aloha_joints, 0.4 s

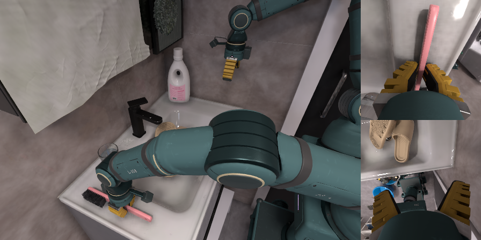R joints -2 14 6 106 -24 65 18, 490 -204 278, 0 0 -100, 0 -100 0, 87. L joints 13 55 0 72 -25 46 3, 667 313 18, 8 0 -100, 0 100 0, 7. Torso joints 105. Camera 363 525 613, 34 -71 -62, -91 -42 -2
[0.231, 0.961, -0.005, 1.264, -0.444, 0.806, 0.049, 0.08, -0.030, 0.240, 0.102, 1.851, -0.412, 1.133, 0.322, 1.00, 0.105]

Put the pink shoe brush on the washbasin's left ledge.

[0.234, 0.978, -0.003, 1.241, -0.440, 0.829, 0.043, 0.38, -0.030, 0.243, 0.102, 1.849, -0.412, 1.134, 0.322, 1.00, 0.105]
